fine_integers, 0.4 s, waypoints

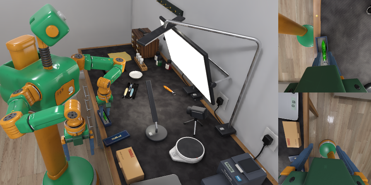R 391 -230 175, 0 -1 -100, -71 -71 1, 80. L 257 134 37, -9 8 -99, 62 79 1, 24. Camera 818 -643 902, -33 73 -60, 90 44 4
39079,-22990,17507,28956,-11970,37,8000,25682,13388,3683,-9877,-28642,-684,2360

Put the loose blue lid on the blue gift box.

39079,-23022,17503,28979,-11926,31,8000,27113,12389,6098,-5705,-29983,-388,4070
